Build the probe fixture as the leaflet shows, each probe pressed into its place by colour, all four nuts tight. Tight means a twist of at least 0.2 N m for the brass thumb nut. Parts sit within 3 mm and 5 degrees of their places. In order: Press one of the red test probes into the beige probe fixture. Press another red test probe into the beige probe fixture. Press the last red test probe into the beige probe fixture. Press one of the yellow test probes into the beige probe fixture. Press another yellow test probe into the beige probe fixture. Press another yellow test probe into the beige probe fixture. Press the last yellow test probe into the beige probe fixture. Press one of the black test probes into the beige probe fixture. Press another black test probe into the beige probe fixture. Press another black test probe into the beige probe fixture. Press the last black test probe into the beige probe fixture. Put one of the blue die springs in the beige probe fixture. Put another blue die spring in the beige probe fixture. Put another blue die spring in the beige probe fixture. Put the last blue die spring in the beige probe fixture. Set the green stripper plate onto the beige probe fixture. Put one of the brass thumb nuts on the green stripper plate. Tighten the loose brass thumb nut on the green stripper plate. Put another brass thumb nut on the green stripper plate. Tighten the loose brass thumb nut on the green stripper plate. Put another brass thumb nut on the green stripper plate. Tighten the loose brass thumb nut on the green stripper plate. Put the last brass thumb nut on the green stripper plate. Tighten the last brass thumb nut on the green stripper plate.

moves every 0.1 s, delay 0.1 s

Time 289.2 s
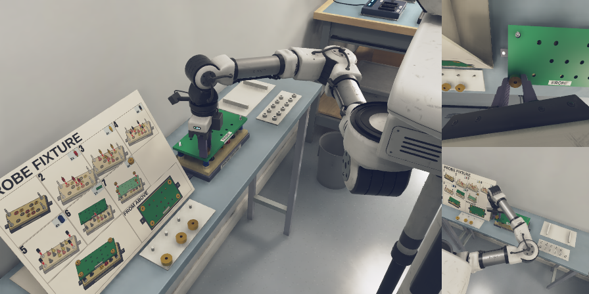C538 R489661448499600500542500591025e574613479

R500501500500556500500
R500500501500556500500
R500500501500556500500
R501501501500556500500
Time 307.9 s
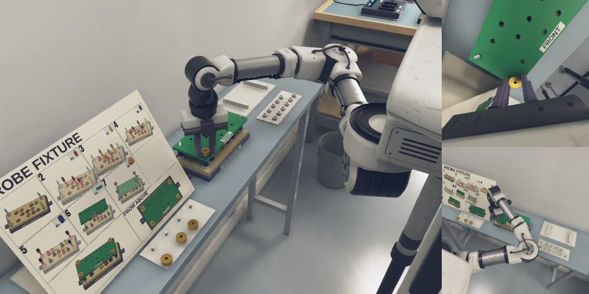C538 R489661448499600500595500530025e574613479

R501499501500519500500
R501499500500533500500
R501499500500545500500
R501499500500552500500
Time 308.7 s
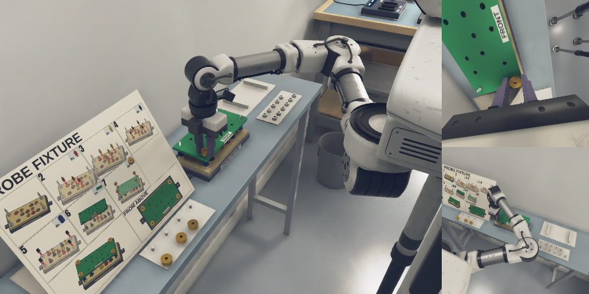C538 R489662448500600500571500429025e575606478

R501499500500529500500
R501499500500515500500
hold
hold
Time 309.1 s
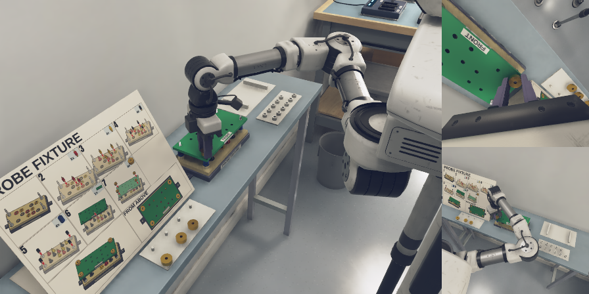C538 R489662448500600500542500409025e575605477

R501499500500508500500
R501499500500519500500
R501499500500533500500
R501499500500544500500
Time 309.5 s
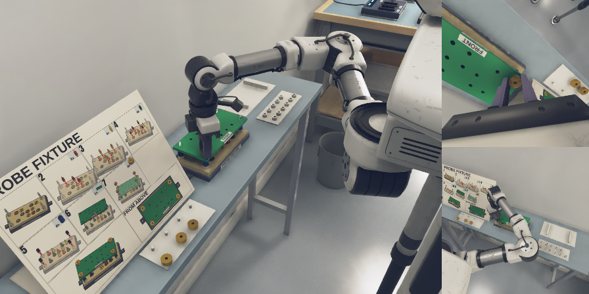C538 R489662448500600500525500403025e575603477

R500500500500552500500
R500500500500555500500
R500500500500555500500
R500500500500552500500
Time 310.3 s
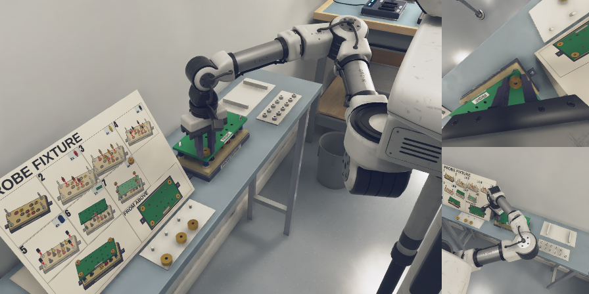C538 R489662448500600500417500444025e576593474

hold
R500500500500509500500
R500500500500519500500e499500500
R500500500500534500500e500509503
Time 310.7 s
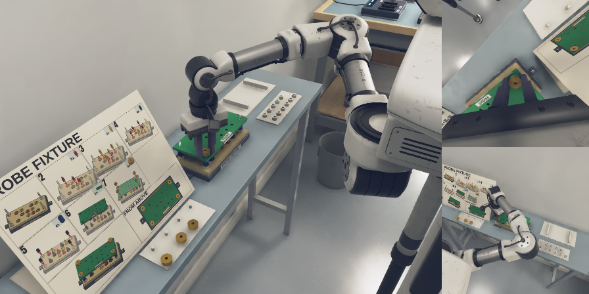C538 R489662448500600500412500453025e575593474

R500499500500545500500
R500499500500552500500e499503501
R500499500500555499500e499504501
R501500500500556500500
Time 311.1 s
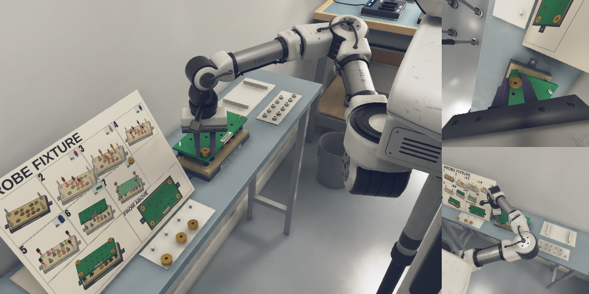C538 R489661448500600500401500513026e575595475

R501500501500553500500
R501500501500542500500
R501500499499529500500
R501500500500516500500e500497500
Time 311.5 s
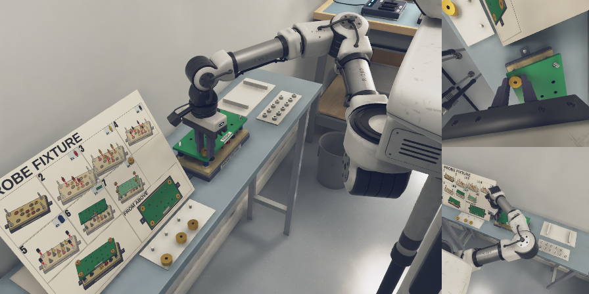C538 R489661448500600500429500570025e576590473

hold
hold
hold
R500500499500508500500
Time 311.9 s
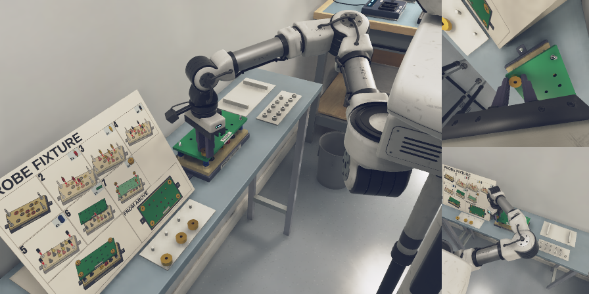C538 R489661448500600500436500577025e576591473

R500500500499514500500
R500500500499512500500
hold
hold
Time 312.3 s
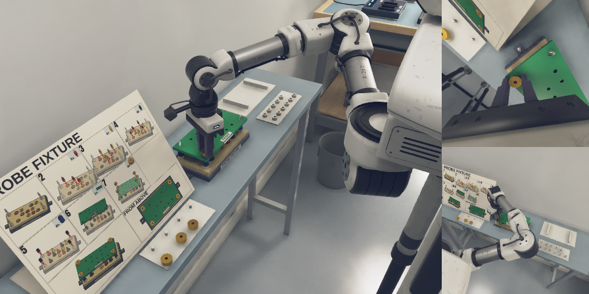C538 R489661448500600499446500584025e576589473

hold
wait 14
R500500500500501500515
R500500500500501500510
hold
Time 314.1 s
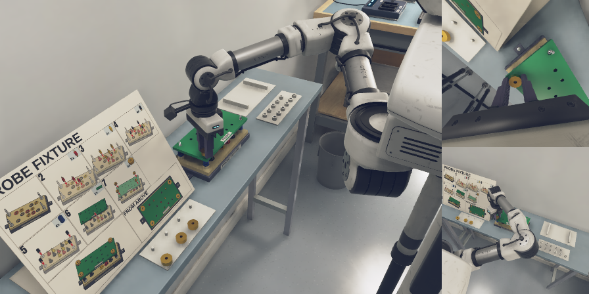C538 R489661448500600499447500585026e576589473

hold
hold
R500500500500494500500
R500500500500486500500
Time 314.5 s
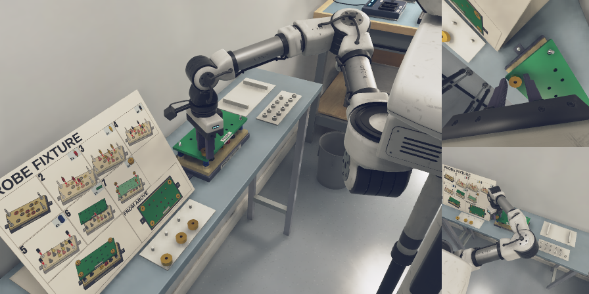C538 R489661448500600499445500584035e576589473

R500500500500480500500
R500500500501477500500
R500500500501471500500
R500500500500464500500
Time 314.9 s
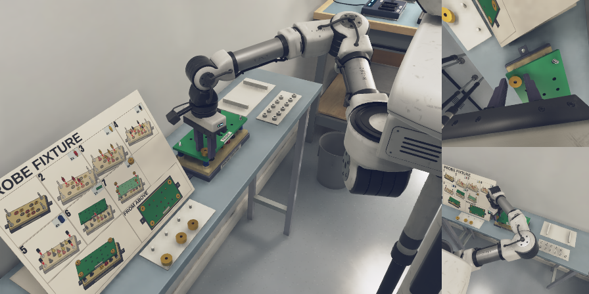C538 R489661448500600500421500561035e576592474

R500501500500460500500
R500501500500459500500e499515505
R500500499500463500500
R500500499500470500500
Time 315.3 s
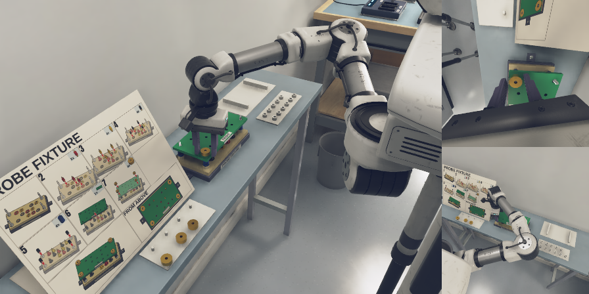C538 R489662448500600500401500510035e575597476

R500501500500481500500
hold
R500500500500498500500
hold
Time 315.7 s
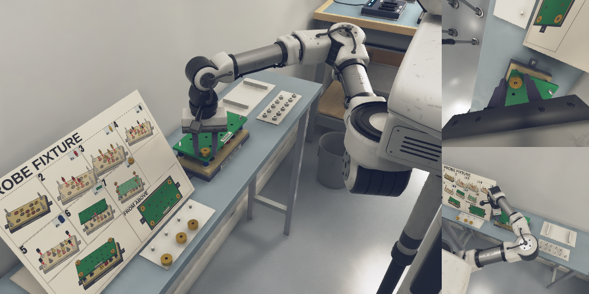C538 R489662448500600500400500493035e575599476

hold
R500500500500501500465
hold
hold
hold
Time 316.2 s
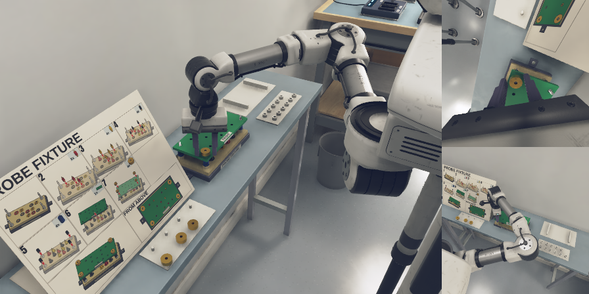C538 R489662448500600500400500494028e575599476

hold
hold
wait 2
R501500501500503500500
R501500501500506500500
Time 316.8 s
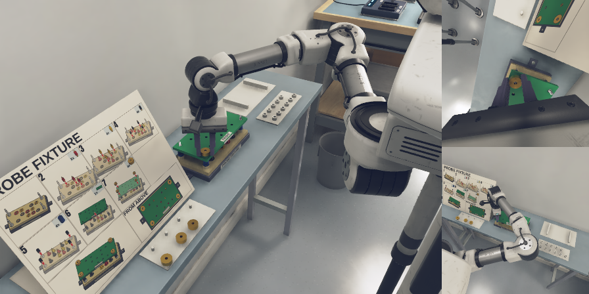C538 R489662448500600500400500494024e575599476

hold
R501500500500504499500
hold
hold
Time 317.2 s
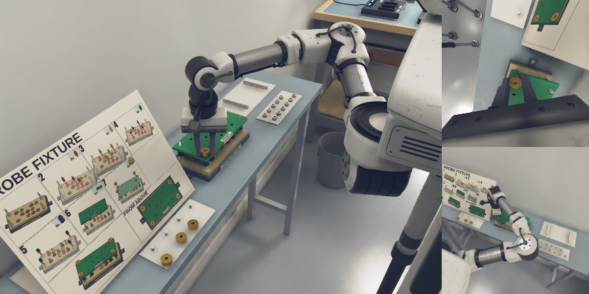C538 R489662448500600500400500498024e575598476

R501500501500504500500
R500500501500507500500
R500500501500507500500
hold
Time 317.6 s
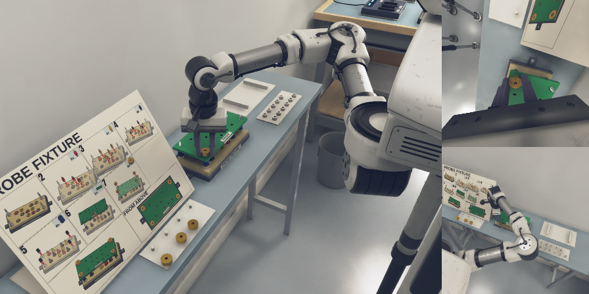C538 R489662448500600499400500504025e575598476

hold
R500499500500504500500
R500499500500507500500
R500499500500506500500
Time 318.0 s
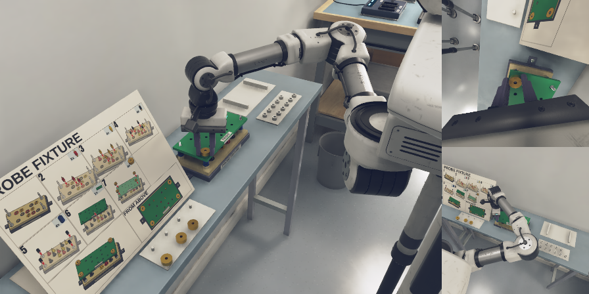C538 R489662448500600499400500509025e575597476

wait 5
R500498499
hold
R500498499500501500500
hold
hold
R500499500500504500500
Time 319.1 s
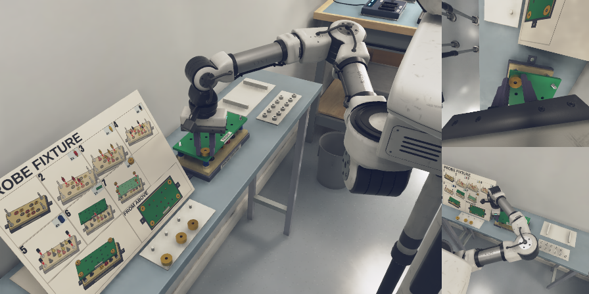C538 R489662448500600500401500511025e575597476

R501499500500507500500
R501499500500506500500
hold
hold
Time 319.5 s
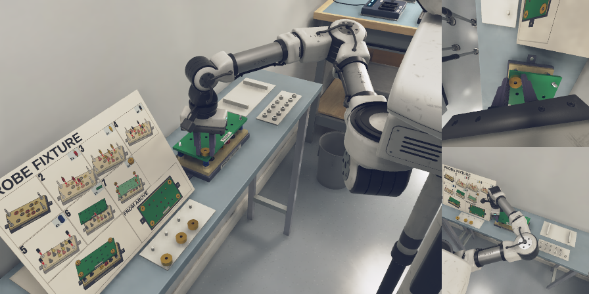C538 R489662448500600500401500517025e575596475

R501499500500504500500
R501498500500507500500
R501498500500506500500
hold
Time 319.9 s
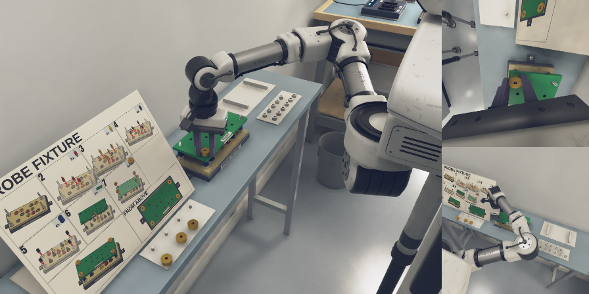C538 R489662448500600500402500522025e576596475

hold
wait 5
R501499500500501499515
R501499500500501499513
hold
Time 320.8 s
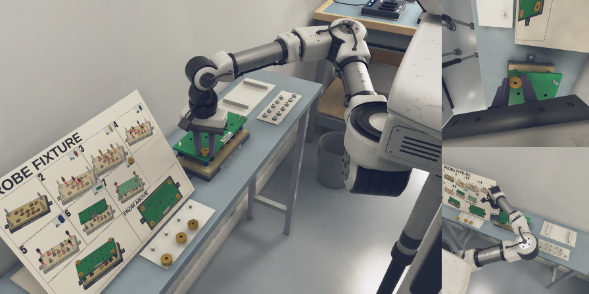C538 R489662448500600500403500523025e575596475

R501499500500500500500
hold
hold
hold
hold
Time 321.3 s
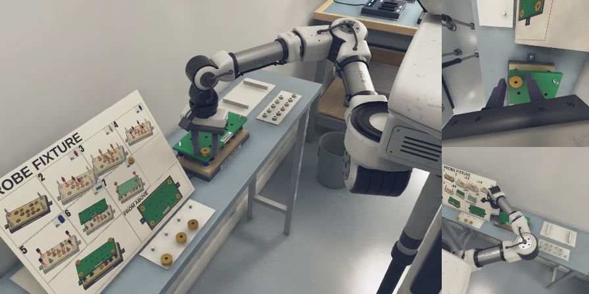C538 R489661448500600500403500523040e576596475

hold
hold
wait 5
R500497500
R500493500
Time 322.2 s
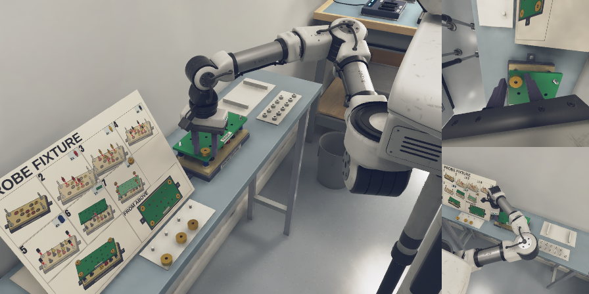C538 R489661448500600500403500523038e576596475

R500488501
R500485500500498500500
R500488498500495500500
R500492494500491500500
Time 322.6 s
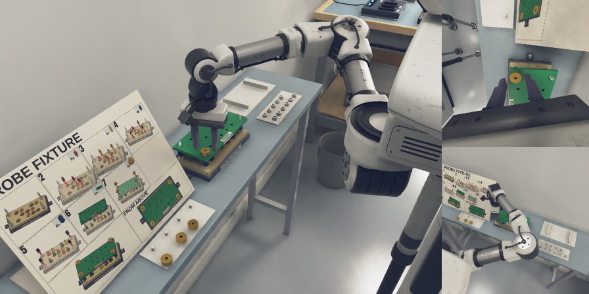C538 R489656448500600500402500521038e576593474

R500496491500486500500e496505501
R500498488500483500500
R500499486500482500500
R500499485500481500500
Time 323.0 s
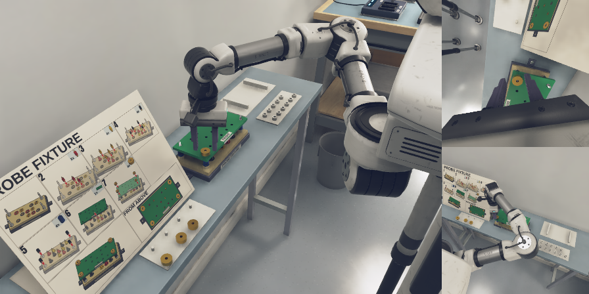C538 R489655444500600500400500499038e574595475

R500498485500480500500
R500499486500480500500
R499500485500480500500
R499502483500480500500
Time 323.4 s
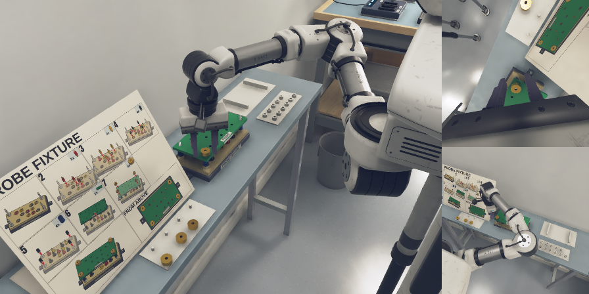C538 R489654438500600500404500471038e572596475

R499503481500481500500
R498503480500481500500
R498503481500480500500
R498504482500480500500
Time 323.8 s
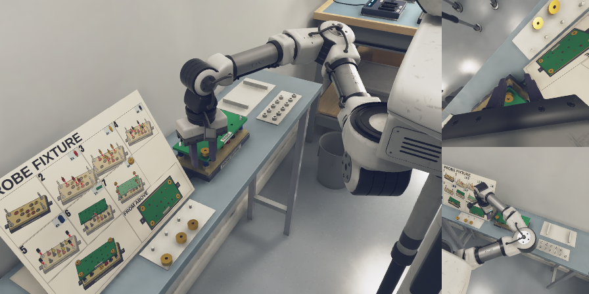C538 R489656430500600500416500445038e567598475

R498504482500480500500
R498503481500480500500
R498503481500480500500e485508500
R499503481500481500500
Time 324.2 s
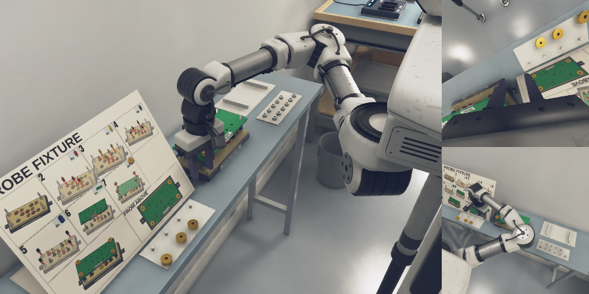C538 R488657422500600501435500424038e561600475

R499505482500481500500
R498506482500480500500
R497508483499480500500
R496508485499480500500
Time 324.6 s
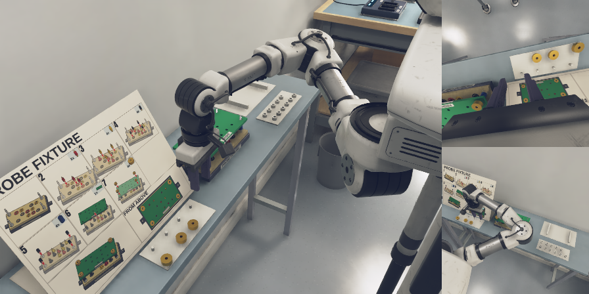C538 R487659415500600500459500409038e555603475

R496509486500481500500
R496509484500480500500
R495510484500480500500
R495510484500480500500
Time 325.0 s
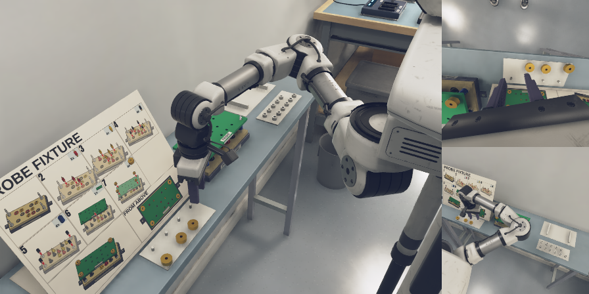C538 R486663409500600500486500401038e548606474

R495509485500482500500
R496508485500483500500
R496510488500485500500
R497512491500486500500
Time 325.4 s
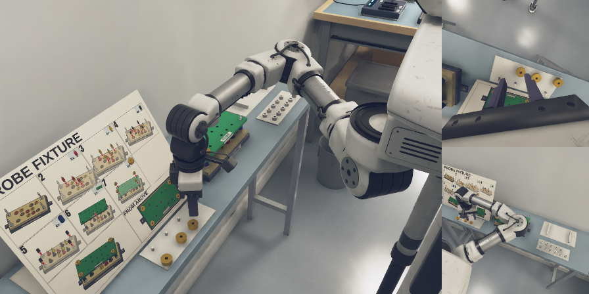C538 R484667403500600501510501401038e542608472

R498512494500489500500
R499511496500491500500
R499509498500494500500
R499506500
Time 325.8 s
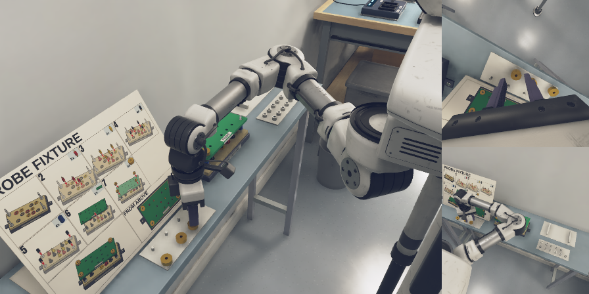C538 R483671401500600501524500403038e539611471

R499503500500499500500
R500501500
hold
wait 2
R500503500e501506502
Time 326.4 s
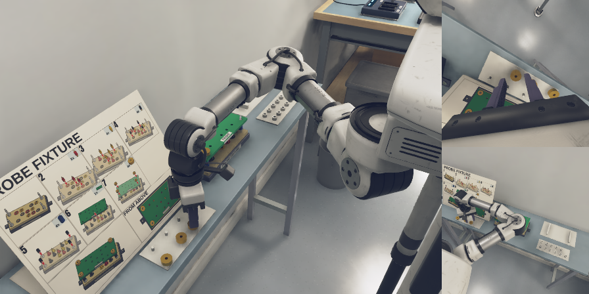C538 R483672401500600501525500403038e539611471

R501505500
R501508499
R501508499
R500509499
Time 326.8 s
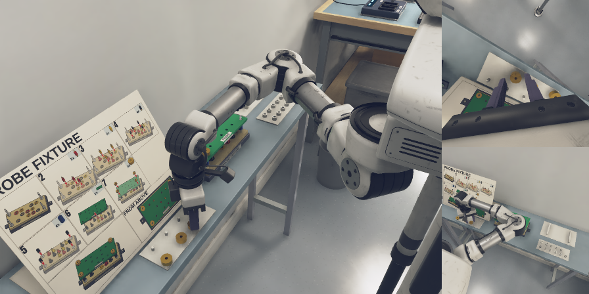C538 R483675401501600501524500403038e539614472

R500509500
R500508500
R500505500
hold
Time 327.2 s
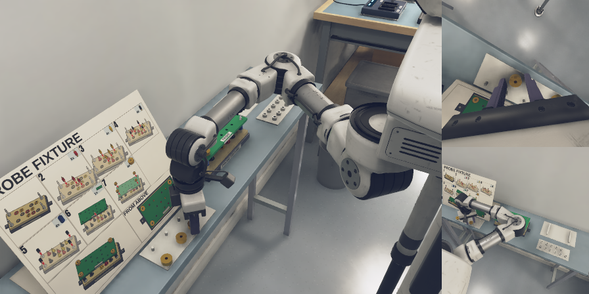C538 R483678401501600501524500403038e538615472

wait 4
R499500499
R499500499500500500462
hold
hold
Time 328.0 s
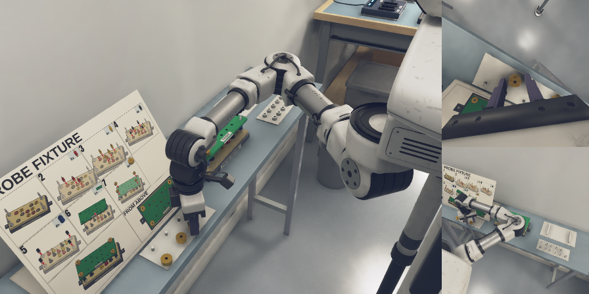C538 R483678400501600501524500403038e538615472

hold
hold
hold
hold
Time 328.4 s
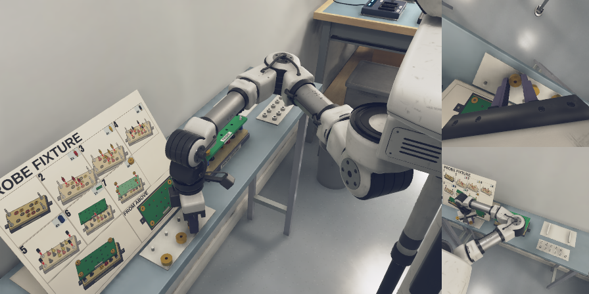C538 R483678400500600501524500403025e538615472

hold
R499497499
R499493499
R500488500500499501500
R501484502500498501500
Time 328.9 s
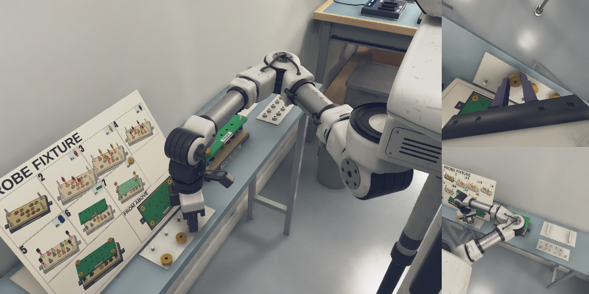C538 R483676400500600501525501403025e538614471

R503483505500495500500
R503482507500492499500
R504483510500487499500
R504484513500484500500
